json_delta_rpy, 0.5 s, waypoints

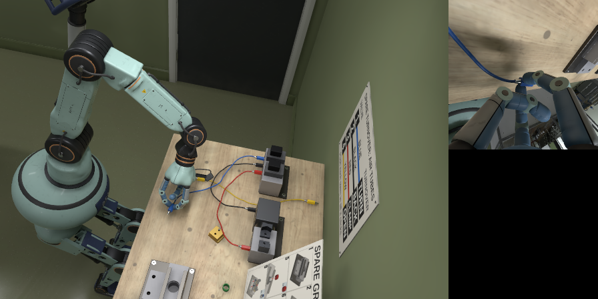R 325 -141 48, -14 -47 -87, -26 -83 49, 17, tips 0 28 100, 11 1 144, -11 2 144. Camera 453 -812 1137, 1 65 -76, 99 10 10

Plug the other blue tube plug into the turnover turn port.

{"arm": {"position": {"x": 50.6, "y": -2.6, "z": 43.7}, "rotation": {"roll": 0.8, "pitch": -0.2, "yaw": 32.2}, "grip": 0.10, "thumb": {"thumb_x": 0.0, "thumb_y": -0.1, "thumb_z": 0.1}, "index": {"index_x": -19.0, "index_y": -2.7, "index_z": -10.9}, "middle": {"middle_x": 19.8, "middle_y": -1.9, "middle_z": -10.9}}}
